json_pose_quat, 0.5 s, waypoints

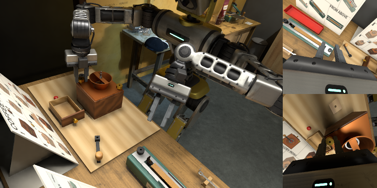R 465 -165 129, 1 0 -100, -93 37 -1, 25. L 462 225 216, 63 23 -74, 34 -94 0, 30. Base. Camera 854 452 643, -63 -49 -61, -70 70 16
{"right": {"position": [0.465, -0.165, 0.129], "rotation": [0.001, -0.559, 0.829, -0.003], "gripper": 0.025}, "left": {"position": [0.462, 0.225, 0.216], "rotation": [0.061, -0.919, -0.163, -0.354], "gripper": 0.030}, "base": [0.000, 0.000, 0.000]}

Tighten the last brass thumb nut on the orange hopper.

{"right": {"rotation": [0.001, -0.759, 0.651, -0.002], "gripper": 0.040}, "left": {"rotation": [0.061, -0.920, -0.161, -0.353]}}
